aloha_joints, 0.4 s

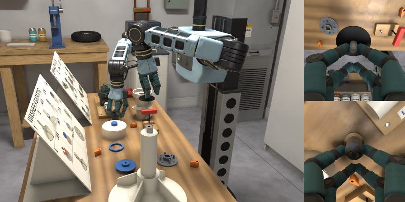R joints 90 -3 -102 70 -86 78 27, 461 83 47, 0 0 -100, -70 -71 0, 20, tips 18 -18 130, 19 18 130, -19 7 130, -19 -3 130. L joints 126 72 -111 112 -67 108 -49, 372 320 230, -21 0 -98, 0 -100 0, 7, tips 19 10 131, 19 -13 131, -19 -7 130, -19 4 130. Torso joints 628. Base. Camera 636 1230 568, -26 -89 -37, -96 27 2
[2.204, 1.249, -1.936, 1.956, -1.167, 1.878, -0.847, 0.06, 0.019, 0.010, 0.131, 0.019, -0.013, 0.131, -0.019, -0.007, 0.130, -0.019, 0.004, 0.130, 1.565, -0.053, -1.788, 1.219, -1.503, 1.363, 0.478, 0.18, 0.018, -0.018, 0.130, 0.019, 0.018, 0.130, -0.019, 0.007, 0.130, -0.019, -0.003, 0.130, 0.628, 0.000, 0.000, 0.000]

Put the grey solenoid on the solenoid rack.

[2.204, 1.248, -1.936, 1.956, -1.167, 1.878, -0.846, 0.00, 0.019, 0.003, 0.128, 0.019, -0.005, 0.128, -0.019, 0.001, 0.126, -0.019, -0.004, 0.126, 1.558, -0.050, -1.794, 1.223, -1.509, 1.355, 0.479, 0.05, 0.019, 0.005, 0.120, 0.018, -0.021, 0.104, -0.019, -0.027, 0.105, -0.019, 0.030, 0.103, 0.628, 0.000, 0.000, 0.000]
